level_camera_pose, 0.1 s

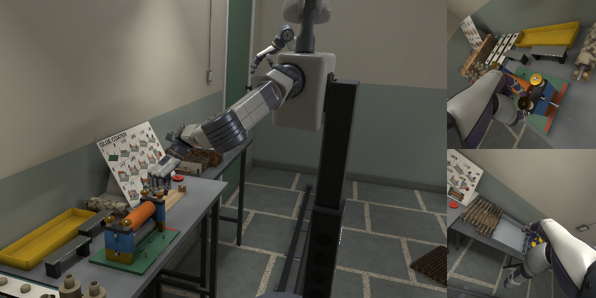R 209 186 1913, 0 100 0, -91 0 40, 96, tips 15 -12 123, 21 106 124, 4 106 125, -13 107 122, -28 104 102. L -204 539 1174, 0 100 0, 80 0 60, 11, tips 8 -28 124, 21 -63 125, 7 -45 69, -10 -42 62, -21 -40 56. Base. Camera 701, 1 30 95, 100 -4 0
R552546728500600500409500540096t500500500i500500500m500500500r500500500l500500500 L449635544500600500580500560011t500500500i500500500m500500500r500500500l500500500 B500500500

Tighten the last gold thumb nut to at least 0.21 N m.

L449635543500600500580500560000t500482497i502516496m500500499l501500499
